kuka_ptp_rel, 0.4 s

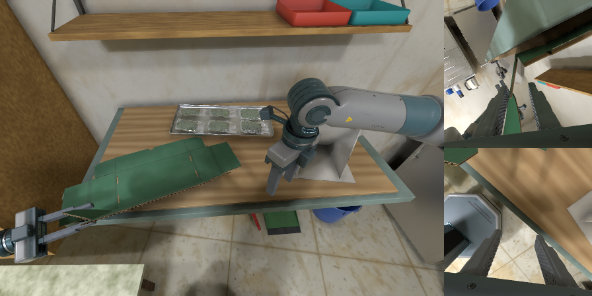R joints 82 41 -78 133 -90 99 54, 439 -159 978, 0 0 -100, 61 -79 0, 61. L joints -22 36 28 99 131 -84 75, 392 387 890, 40 -92 0, 87 38 31, 38. Torso joints 710. Base. Head 0 46. Camera 134 1 1436, 69 0 -72, 0 -100 0

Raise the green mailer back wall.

L: PTP_REL {A1 -0.14, A2 -1.01, A3 1.09, A4 0.96, A5 -0.90, A6 -0.69, A7 -4.14}
L: GRIP(40.5)
